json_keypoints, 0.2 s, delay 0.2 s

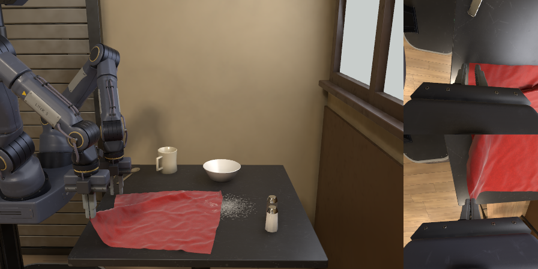R 357 -386 843, 0 0 -100, 100 0 0, 2. L 350 -66 760, 0 0 -100, 99 11 0, 20. Camera 687 -1366 1365, -2 96 -29, 100 2 -1
{"right": {"points": [356.4, -385.9, 962.5, 345.7, -385.7, 842.5, 367.3, -385.8, 842.5]}, "left": {"points": [350.1, -66.2, 880.1, 369.6, -63.7, 760.0, 330.1, -67.9, 760.1]}}

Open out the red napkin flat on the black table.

{"right": {"points": [356.2, -385.9, 962.5, 346.3, -385.9, 842.5, 366.3, -385.9, 842.5]}, "left": {"points": [349.6, -65.2, 871.6, 359.4, -63.7, 751.6, 339.5, -65.8, 751.7]}}
